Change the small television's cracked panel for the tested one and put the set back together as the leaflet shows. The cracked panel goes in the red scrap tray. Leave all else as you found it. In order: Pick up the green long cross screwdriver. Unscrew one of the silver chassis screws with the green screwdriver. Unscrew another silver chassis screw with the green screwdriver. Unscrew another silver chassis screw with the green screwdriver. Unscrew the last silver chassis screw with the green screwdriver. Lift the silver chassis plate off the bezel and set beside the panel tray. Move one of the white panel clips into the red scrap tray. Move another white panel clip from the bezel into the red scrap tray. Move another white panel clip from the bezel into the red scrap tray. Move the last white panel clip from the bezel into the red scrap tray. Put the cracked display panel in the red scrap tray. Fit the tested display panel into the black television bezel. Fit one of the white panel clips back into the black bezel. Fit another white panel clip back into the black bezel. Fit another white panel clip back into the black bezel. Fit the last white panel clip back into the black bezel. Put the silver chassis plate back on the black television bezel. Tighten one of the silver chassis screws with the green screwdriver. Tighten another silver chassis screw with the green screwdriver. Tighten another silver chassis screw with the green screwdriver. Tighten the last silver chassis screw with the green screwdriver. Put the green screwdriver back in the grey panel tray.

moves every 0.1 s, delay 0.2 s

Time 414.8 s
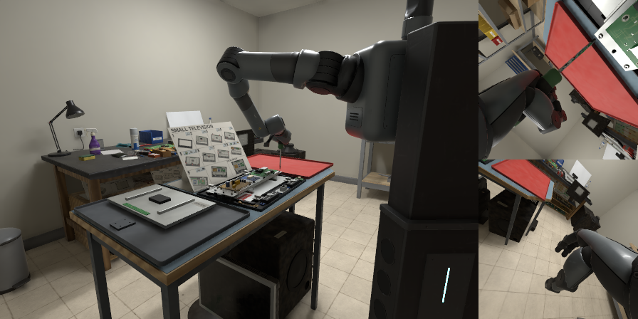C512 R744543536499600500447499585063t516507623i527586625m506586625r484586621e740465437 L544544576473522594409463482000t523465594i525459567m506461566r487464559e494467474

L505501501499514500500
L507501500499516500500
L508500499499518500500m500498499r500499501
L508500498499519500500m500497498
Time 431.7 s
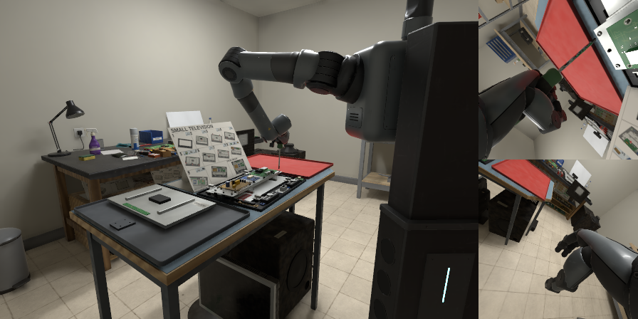C512 R744543536499600500447499585063t516507623i527586625m506586625r484586621e740465438 L540543576454521587414463464000t523465594i525459567m506461566r487463559e495467476

L508500501499517500500e499498497
L506500500499516500500e501493501
Re500501500 L504501499499514500500e505487506
L506500500499515500500e509484511
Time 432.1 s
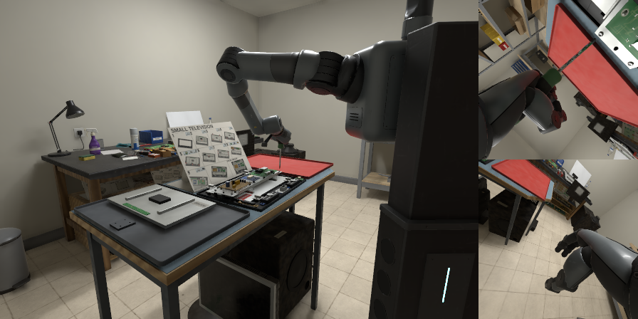C512 R744543536499600500447499585063t516507623i527586625m506586625r484586621e740465438 L545543577479520596408464488000t523465594i525459567m506461566r487463559e494467473

L509500500499517500500
L510499500499519500500
L510500498499519500500
L509500497499519500500
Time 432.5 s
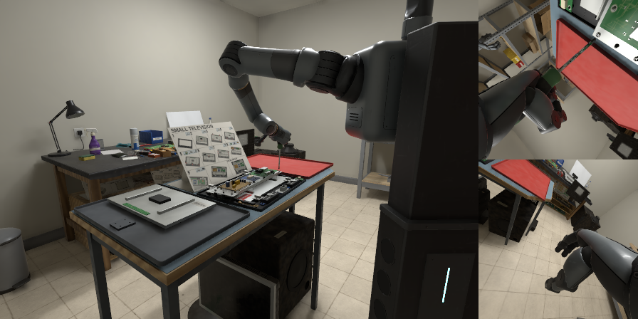C512 R744543536499600500447499585063t516507623i527586625m506586625r484586621e740465438 L548544577502520598407463510000t523465594i525459567m506461566r487463559e496461477

L508500496499519500500
L508500496499519501500
L508500495500518501500
L508500495500518500500
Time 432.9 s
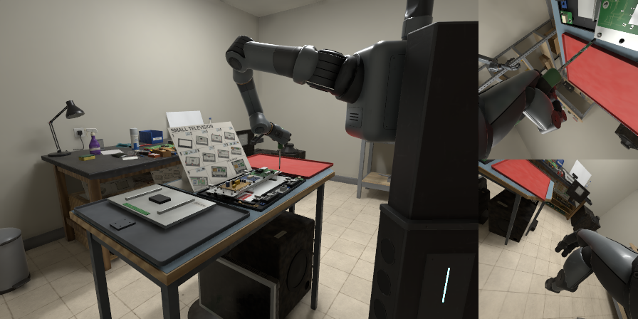C512 R744543536499600500447499585063t516507623i527586625m506586625r484586621e740465438 L553544575530521593414464536000t523465594i525459567m506461566r487463559e502457484

L507500495500519500500
L506500494500519500500
L505500493500519500500
L505500493500518500500
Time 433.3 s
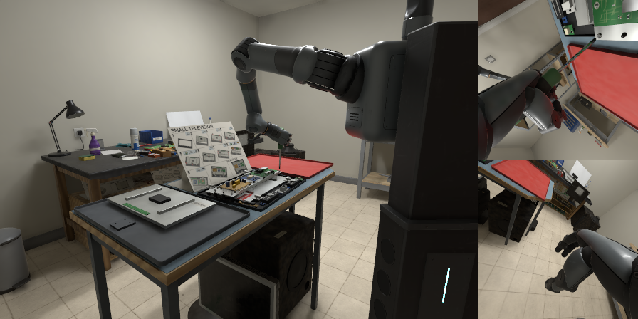C512 R744543536499600500447499585063t516507623i527586625m506586625r484586621e740465438 L557544573555521581428463559000t523465594i525459567m506461566r487463559e506457490

L505500493500518500500
L504499493500519500500
L504499493500519500500
L503500493500519500500
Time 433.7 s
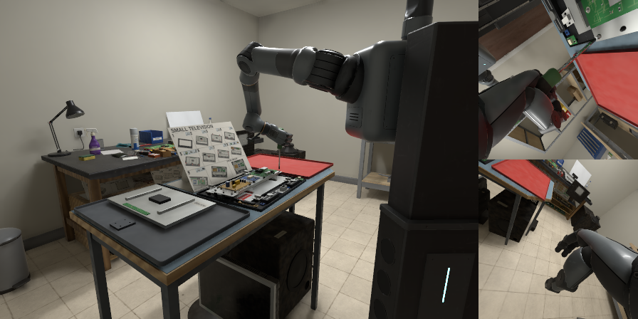C512 R744543536499600500447499585063t516507623i527586625m506586625r484586621e740465438 L560544569575521562447463577000t523465594i525459567m506461566r487463559e511460496

L503500493500519500500
L503501492500518500500
L503501492500518500500
L502501492500519500500
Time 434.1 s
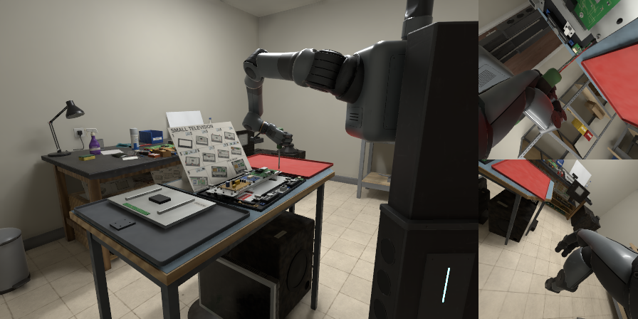C512 R744543536499600500447499585063t516507623i527586625m506586625r484586621e740465437 L563544565590521538472463589000t523465594i525459567m506461566r487463559e517465502

L501500491500519500500
L500500491500518500500
L499500492500518500500
L499500494500514500500
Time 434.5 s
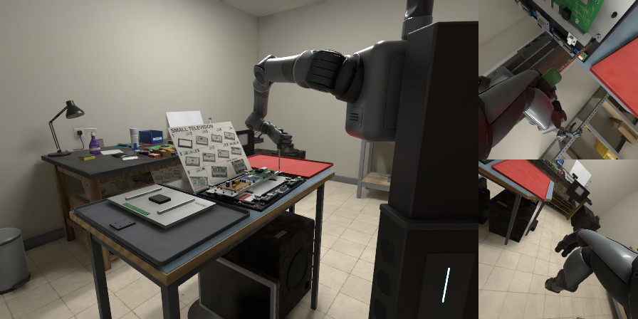C512 R744543536499600500447499585063t516507623i527586625m506586625r484586621e740465437 L564544560597521511498463593000t523465594i525459567m506461566r487463559e527469509

L500500497
hold
hold
hold
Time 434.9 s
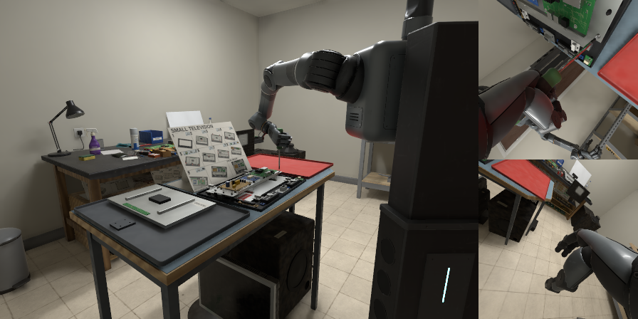C512 R744543536499600500447499585063t516507623i527586625m506586625r484586621e740465437 L564544557597521492515463592000t523465594i525459567m506461566r487463559e535473512

L500501500500500501500
L500503500
L501503499
L500503499
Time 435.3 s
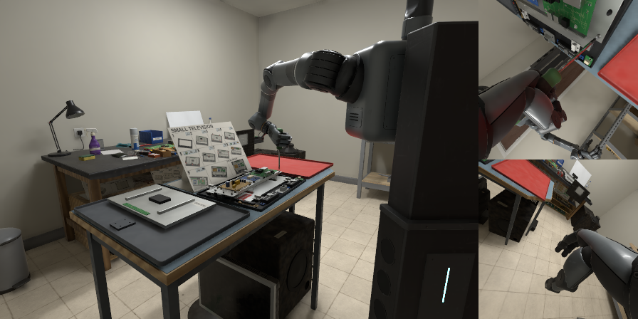C512 R744543536499600500447499585063t516507623i527586625m506586625r484586621e740465438 L563544557597521492515463592000t523465594i525459567m506461566r487463559e535473512

L499503500
L500503500
L500502500
hold
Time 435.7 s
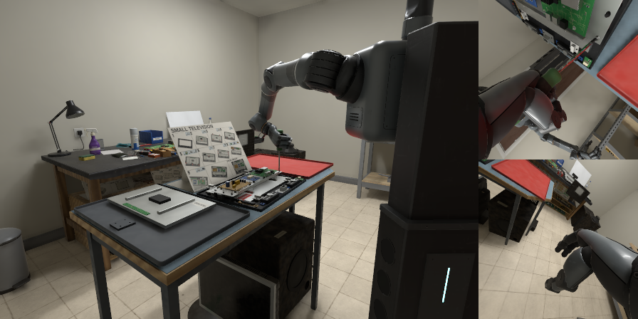C512 R744543536499600500447499585063t516507623i527586625m506586625r484586621e740465438 L563546557597521492516463592000t523465594i525459567m506461566r487463559e536474512

hold
L500501502500494500500
L501500505500488500500
L501500507500484500500
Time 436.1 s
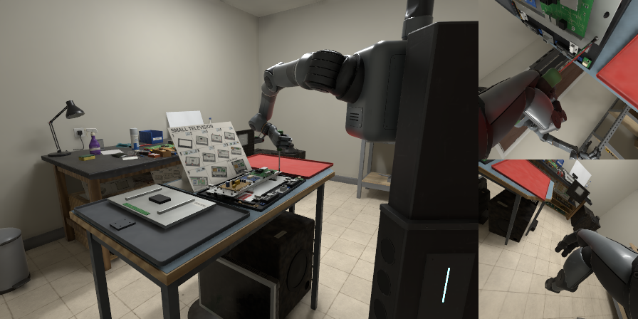C512 R744543536499600500447499585063t516507623i527586625m506586625r484586621e740465438 L564546557597522493515463592000t523465594i525459567m506461565r487463559e536474512

L500500508500482500500
L498500509500481500500
L498500509500480500500
L497501509500480500500
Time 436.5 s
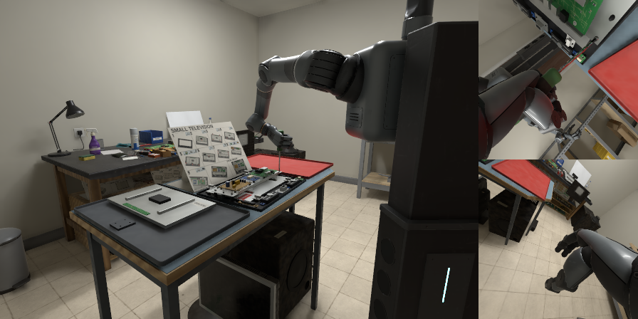C512 R744543536499600500447499585063t516507623i527586625m506586625r484586621e740465438 L564546561596522517492463593000t523465594i525459567m506461566r487463559e530468510

L496501509500481500500
L496502509500481500500e482490487
L496502509500480499500
L496502508500480499500
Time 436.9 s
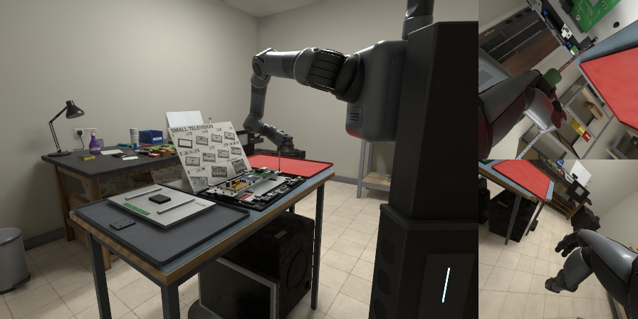C512 R744543535499600500447499585063t516507623i527586625m506586625r484586621e740465438 L562546566587522545465463586000t523465594i525459567m506461565r487463559e524463506

L495502507500481500500e483491485
L495502507501481500500e480495483
L494502507501480499500
L493502506500480499500
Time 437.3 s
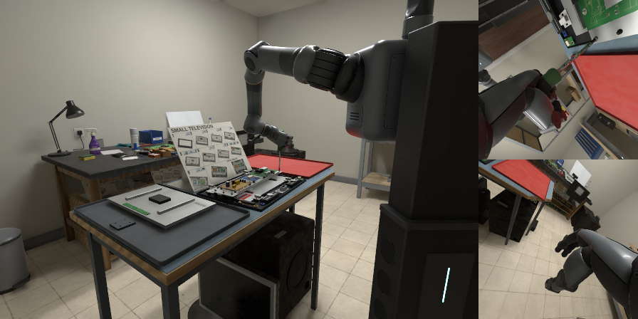C512 R744543535499600500447499585063t516507623i527586625m506586625r484586621e740465438 L560547571570523568441463572000t523465594i525459567m506461565r487463559e517458500

L493502507501481499500m500498498r500499500e481500482
Re500502499 L492501506501481500500m500497498e480503481
L491501505501480500500r500498500
L492501505501481499500m500497497e483507482
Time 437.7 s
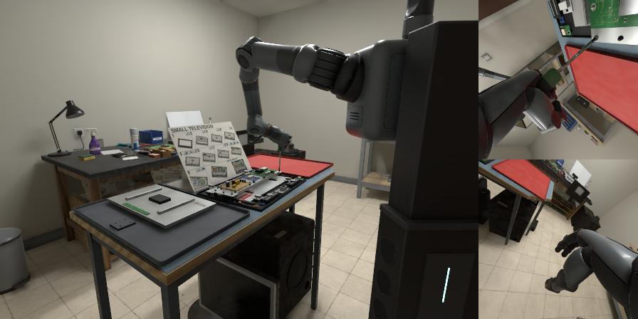C512 R744543535499600500447499585063t516507623i527586625m506586625r484586621e740464438 L556546574546523586423463552000t523465594i525459567m506461566r487463560e509456493

L492502505501481499500e482510482
L490501503501480500500m500498496r500499498
L490501502501480500500
L490500502501481499500
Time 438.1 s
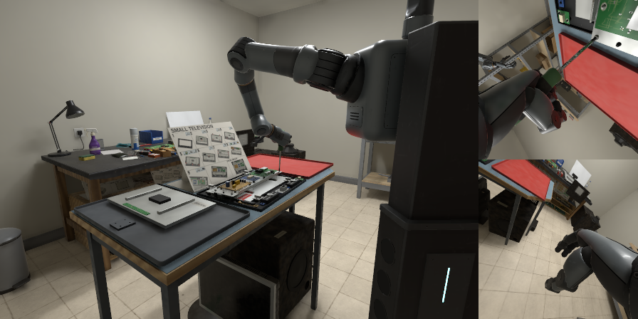C512 R744543535499600500447499585063t516507623i527586625m506586625r484586621e740465438 L552546577519523596411463527000t523465594i525459567m506460566r487462560e502458485

L490500502501481500500
L492500501502483500500
L493500500501485500500e488527484
L492500501501485500500
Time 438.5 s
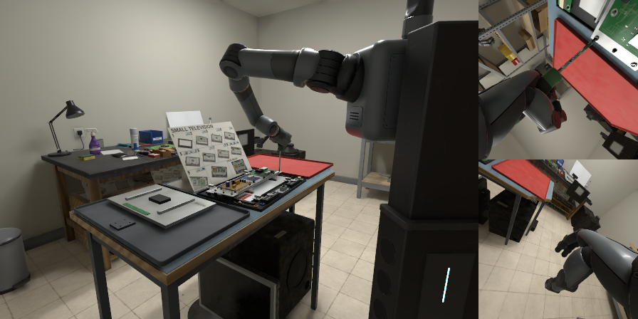C512 R744543536499600500447499585063t516507623i527586625m506586625r484586621e740465438 L547546577491523597407463500000t523465594i525459567m506460566r487462560e496464477

L492499501502484500500
L491500500502482500500
L491501500501481500500
L491501499501480501500
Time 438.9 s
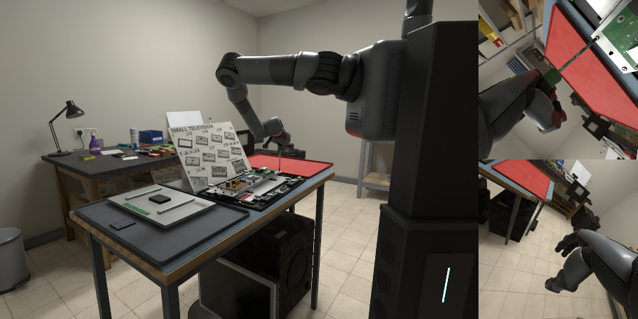C512 R744543536499600500447499585063t516507623i527586625m506586625r484586621e740465438 L543546577469523592410463478000t523465594i525459567m506460566r487462560e493471474

L491501498501479501500
L491502497501480501500
L492502497501482501500
L493502497501485501500
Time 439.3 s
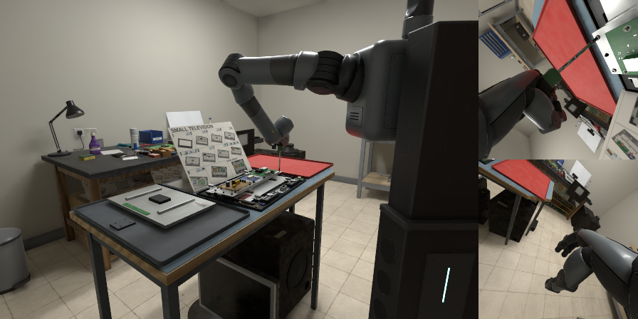C512 R744543535499600500447499585063t516507623i527586625m506586625r484586621e740465438 L538547576444523579419463453000t523465594i525459567m506460566r487462560e495472478

L496502498501491501500m500500498r500501499
Lm500499497
Lm500499496
Lm500498495
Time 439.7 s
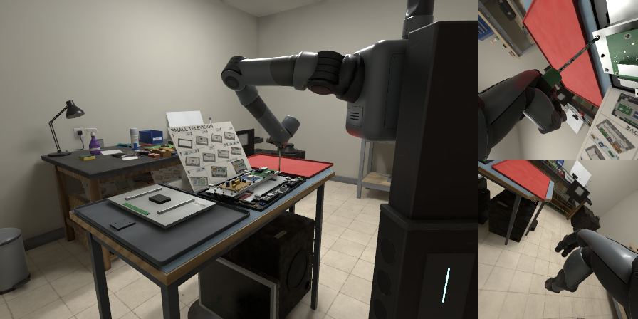C512 R744543535499600500447499585063t516507623i527586625m506586625r484586621e740465438 L535547574431523569428463441000t523465594i525459567m506460566r487463560e497473481

L499501500501498501500
L496502498501491501500
L494502495502484501500e509505514
L495501494501481501500e512504518
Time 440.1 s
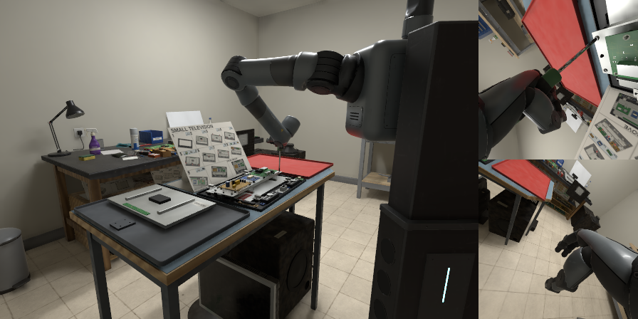C512 R744543535499600500447499585063t516507623i527586625m506586625r484586621e740465438 L535547573429523567430463439000t523465594i525459567m506460566r487463559e497473481

L495501494501480501500
L495501494501480502500
L496500493501480501500
L496501492501480501500
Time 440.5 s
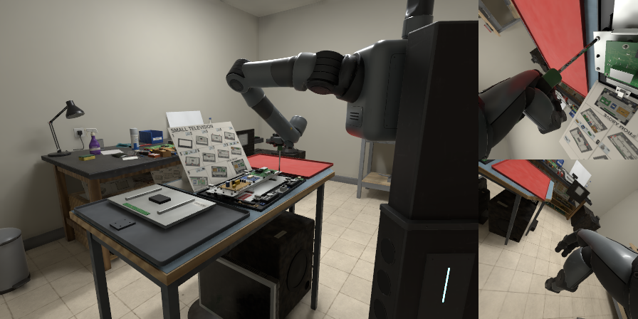C512 R744543536499600500447499585063t516507623i527586625m506586625r484586621e740465438 L532547570414523545449463422000t523465594i525459567m506461566r487463559e501475487

L497501491501480501500
L497501491500480501500
L497501491500480501500
L497501491501480501500
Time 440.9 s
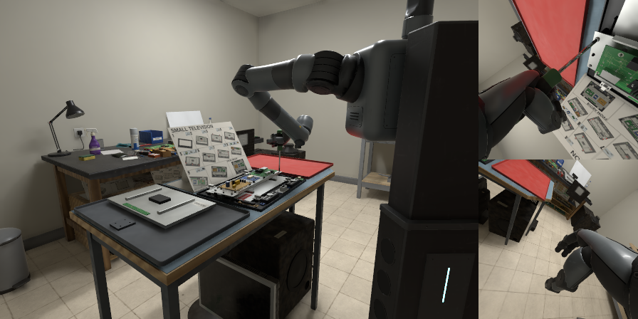C512 R744543535499600500447499585063t516507623i527586625m506586625r484586621e740465438 L530547565405523519474463411000t523465594i524459568m506461566r487463559e505478493

L498501491501480502500e515508513
L499501491500480502500
L500500491500480501500
L500500490500480501500
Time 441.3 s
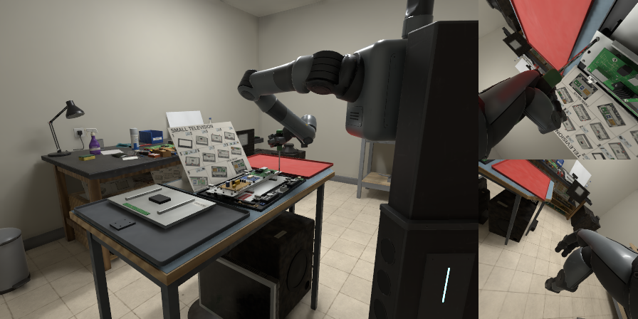C512 R744543535499600500447499585063t516507623i527586625m506586625r484586621e740465438 L529547560403523491500463407000t523465594i524459568m506461566r487463559e511482498

L501500491500481501500
L502500491499481501500e517497513
L502500492499481501500e522482517
Re500503499 L504499492500480501500e525478517
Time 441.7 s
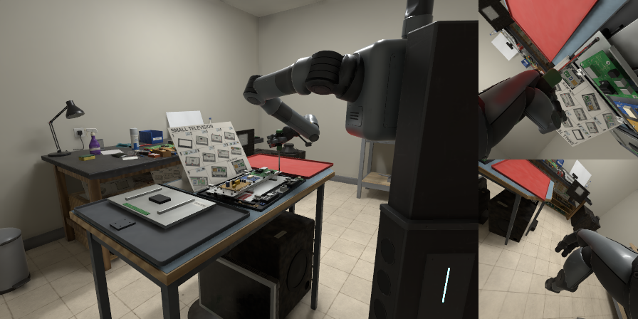C512 R744543536499600500447499585063t516507623i527586625m506586625r484586621e740464438 L530547555410523463527463411000t523465594i524459568m506461566r487463559e516486501

L505499492500480501500e525480515
L505499492500481501500e524484512
L505499493500481500500e522487510
L505500493500481500500e520490508
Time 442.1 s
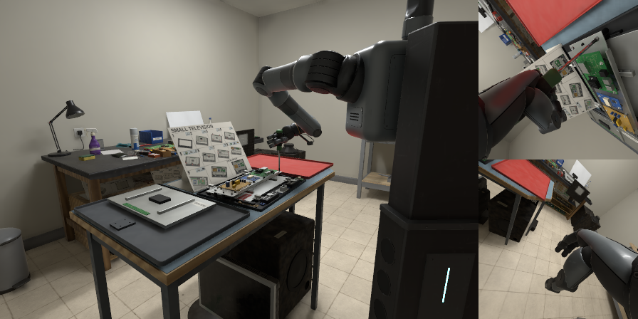C512 R744543536499600500447499585063t516507623i527586625m506586625r484586621e740465438 L532546550425522438552463423000t523465594i525459568m506461566r487463559e525478508

L506500493500481500500e519493507
L507500494500481500500e519496507
L507500495499482499500e519495506
L507501495499482499500e518497505
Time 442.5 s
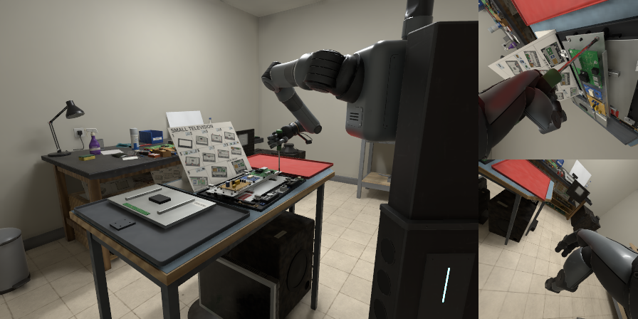C512 R744543536499600500447499585063t516507623i527586625m506586625r484586621e740465438 L536546546445522419572464441000t523465594i525459568m506461566r487463559e534474512

L508501495500481500500e519499505
L508501495500481500500e518500504
L507500496499481500500e518500503
L507500497499481500500e518501502
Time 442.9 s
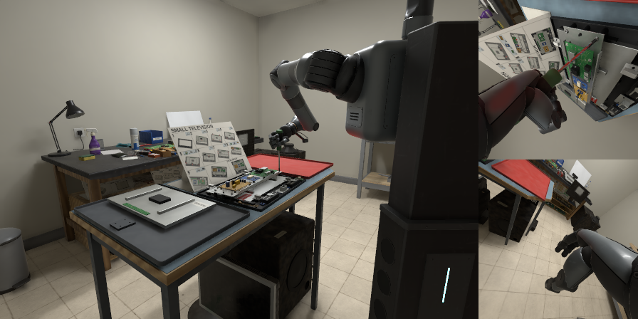C512 R744543536499600500447499585063t516507623i527586625m506586625r484586621e740465438 L540546543471522407586463464000t523465594i525459568m506461566r487464559e542472514

L507500498499482500500e520503503
L507500497500482500500m500498498r500498500e522503504
L507500498500483500500m500497497r500497500e521505502
L505500500499490500500r500496500e514506501
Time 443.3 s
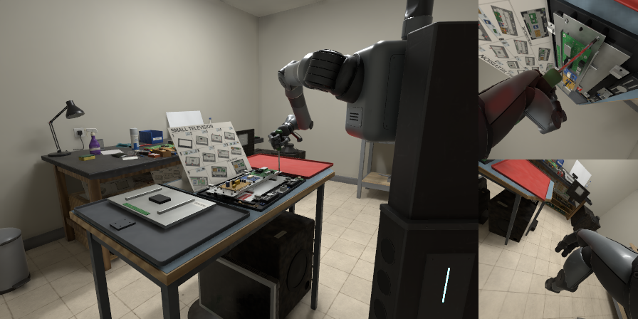C512 R744543536499600500447499585063t516507623i527586625m506586625r484586621e740465438 L544546542498522402592463490000t523465594i525459568m506461566r487463559e550472516

Re500500500 L502500500r500496499e506502500
Lm500498495
L500500499500500499500m500499494r500497498
L500500500
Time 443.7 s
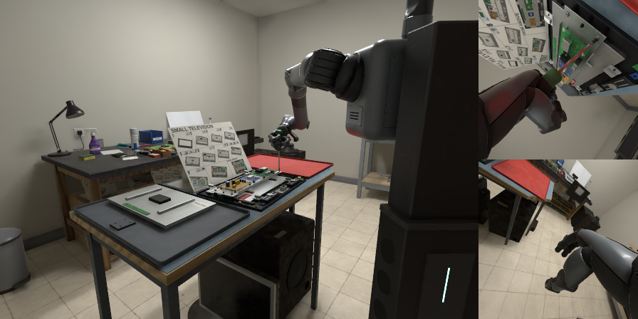C512 R744543536499600500447499585063t516507623i527586625m506586625r484586621e740464438 L546546542510522403593464502000t523465594i525459568m506460566r487462560e556474516

hold
L499496500500502500500
L498493499500506500500e495490499
L495493500500512500500e494487499
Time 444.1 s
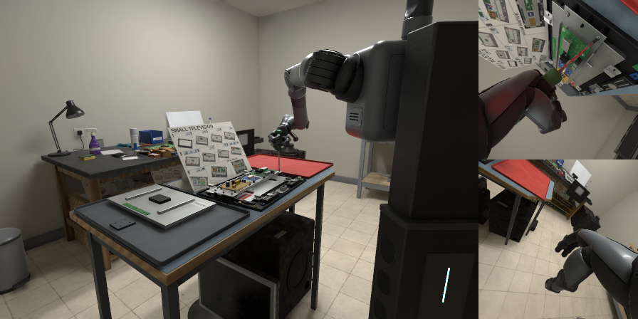C512 R744543536499600500447499585063t516507623i527586625m506586625r484586621e740465437 L546546542510522403593463502000t523465594i525459568m506460566r487462560e556474516

L493496501500516500500
L492497502500518500500
L492499502500519500500
L492499503500519499500
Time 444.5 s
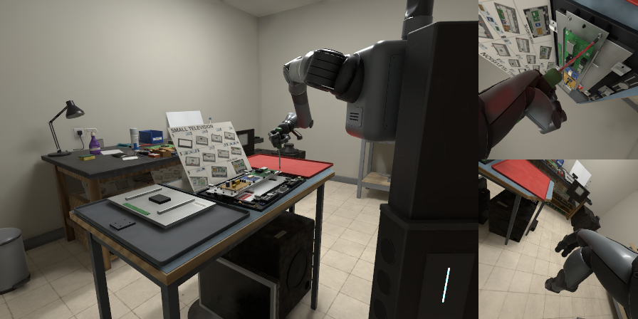C512 R744543535499600500447499585063t516507623i527586625m506586625r484586621e740465437 L543544542492522403592463484000t523465594i525459568m506460566r487462560e555469516

L492500503500519500500e496487497
L492500504501519500500e492488497
L493499505501519500500
L493499505500519500500e494488497
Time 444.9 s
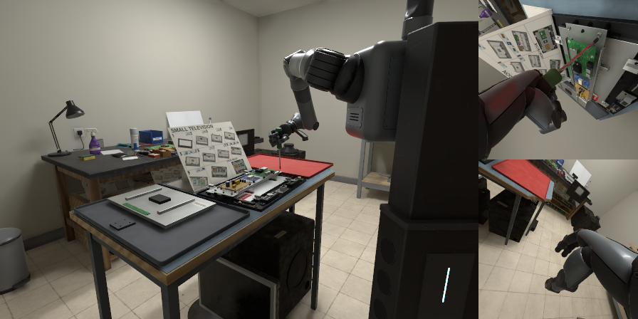C512 R744543536499600500447499585063t516507623i527586625m506586625r484586621e740465437 L539544544464521409583463459000t523465594i525459568m506460566r487462560e554463515

L494499506500519500500e489491497
L494501506500518500500e489491496
L494501506500518500500e487493496
L495500506500519500500e485494496
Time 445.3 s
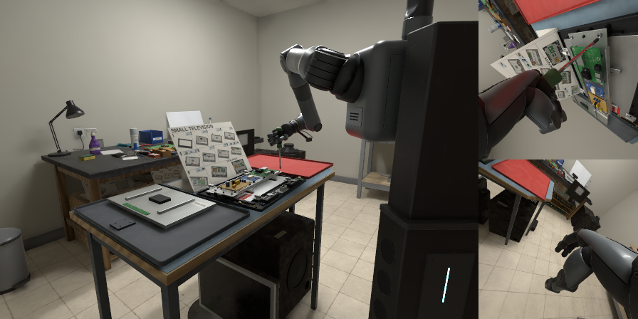C512 R744543536499600500447499585063t516507623i527586625m506586625r484586621e740465437 L535543547440521423568463437000t523465594i525459568m506460566r487462560e551458514

L496500507500519499500e482496495
L496500507500519499500e478499495
L496500507501518500500e477501494
L496499507501518500500e479500494
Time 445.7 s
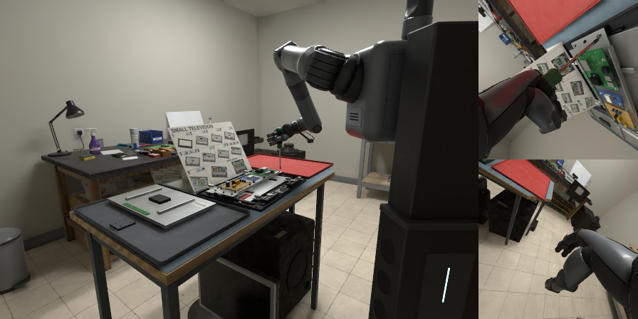C512 R744543536499600500447499585063t516507623i527586625m506586625r484586621e740465437 L532544551421522443547462420000t523465594i525459568m506460566r487462560e545456512

L497500507500519500500e477502493
L499500508500519500500e475505492
L499500507500519500500e473508490
L498500508500519500500e473509489
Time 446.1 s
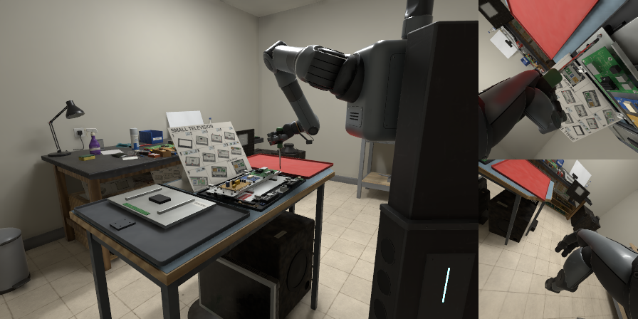C512 R744543536499600500447499585063t516507623i527586625m506586625r484586621e740465438 L530543555408522468523463410000t523465594i525459568m506460566r487462560e535456509

L499500509500518500500e473509488
L500500508500518500500e474510487
L501500508500519500500e473510485
L501500508500519500500e473511484
